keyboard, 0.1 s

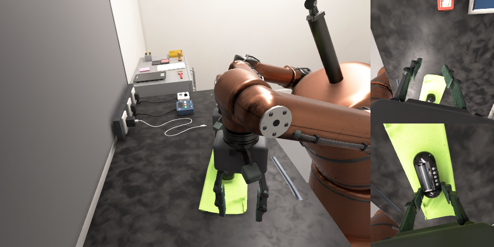R 103 541 723, 0 100 1, -97 0 25, 55. L 79 431 388, 1 100 0, -97 0 25, 65. Camera 580, -5 48 88, 100 10 0

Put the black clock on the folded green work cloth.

R> f2 x9
